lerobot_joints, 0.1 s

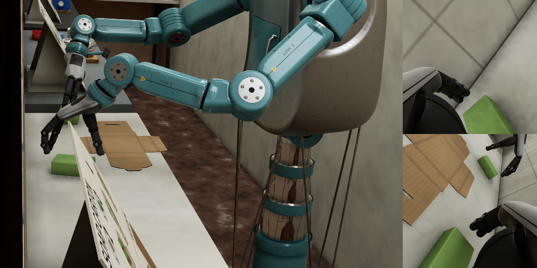R joints 55 26 -34 52 75 -73 -82, 599 -241 55, 20 -3 -98, 16 99 0, 96, tips 15 -12 123, 21 106 124, 4 106 125. L joints 47 16 -32 70 29 -65 7, 622 167 57, 0 0 -100, -96 29 1, 96, tips 15 12 123, 21 -106 124, 4 -106 125. Torso joints 369. Camera 749 1558 549, -28 -91 -30, -96 27 8
{"right_j1.pos": 55.2, "right_j2.pos": 25.9, "right_j3.pos": -33.9, "right_j4.pos": 52.4, "right_j5.pos": 75.3, "right_j6.pos": -72.6, "right_j7.pos": -82.1, "right_grip.pos": 100, "right_thumb_x.pos": 15.0, "right_thumb_y.pos": -11.9, "right_thumb_z.pos": 123.1, "right_index_x.pos": 21.2, "right_index_y.pos": 105.6, "right_index_z.pos": 124.3, "right_middle_x.pos": 4.1, "right_middle_y.pos": 106.2, "right_middle_z.pos": 125.3, "left_j1.pos": 47.4, "left_j2.pos": 15.9, "left_j3.pos": -32.2, "left_j4.pos": 70.5, "left_j5.pos": 28.5, "left_j6.pos": -65.3, "left_j7.pos": 7.1, "left_grip.pos": 100, "left_thumb_x.pos": 15.2, "left_thumb_y.pos": 12.0, "left_thumb_z.pos": 123.1, "left_index_x.pos": 21.2, "left_index_y.pos": -105.7, "left_index_z.pos": 124.2, "left_middle_x.pos": 4.1, "left_middle_y.pos": -106.2, "left_middle_z.pos": 125.3, "t1.pos": 369.5}

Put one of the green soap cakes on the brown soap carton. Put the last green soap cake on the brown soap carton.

{"right_j1.pos": 55.3, "right_j2.pos": 25.9, "right_j3.pos": -34.0, "right_j4.pos": 52.3, "right_j5.pos": 75.2, "right_j6.pos": -72.6, "right_j7.pos": -81.9, "right_grip.pos": 100, "right_thumb_x.pos": 15.0, "right_thumb_y.pos": -11.9, "right_thumb_z.pos": 123.1, "right_index_x.pos": 21.2, "right_index_y.pos": 105.6, "right_index_z.pos": 124.3, "right_middle_x.pos": 4.0, "right_middle_y.pos": 106.1, "right_middle_z.pos": 125.3, "left_j1.pos": 47.4, "left_j2.pos": 15.7, "left_j3.pos": -32.3, "left_j4.pos": 70.0, "left_j5.pos": 28.6, "left_j6.pos": -65.0, "left_j7.pos": 6.7, "left_grip.pos": 100, "left_thumb_x.pos": 15.1, "left_thumb_y.pos": 11.9, "left_thumb_z.pos": 123.1, "left_index_x.pos": 21.2, "left_index_y.pos": -105.6, "left_index_z.pos": 124.3, "left_middle_x.pos": 4.1, "left_middle_y.pos": -106.1, "left_middle_z.pos": 125.3, "t1.pos": 369.5}
